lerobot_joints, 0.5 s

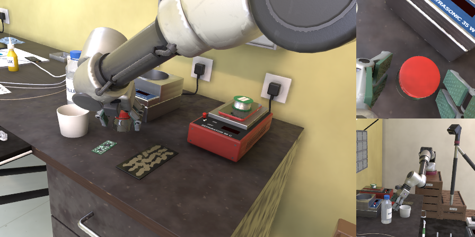R joints -86 73 52 -47 43 88, 495 767 33, 52 30 -80, 49 -87 0, 74. Camera -6 292 355, 78 47 -41, 56 -82 11
{"j1.pos": -85.6, "j2.pos": 73.3, "j3.pos": 51.7, "j4.pos": -47.2, "j5.pos": 42.6, "j6.pos": 88.3, "grip.pos": 66}

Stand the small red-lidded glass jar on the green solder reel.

{"j1.pos": -85.5, "j2.pos": 73.4, "j3.pos": 51.4, "j4.pos": -46.9, "j5.pos": 42.7, "j6.pos": 88.0, "grip.pos": 32}
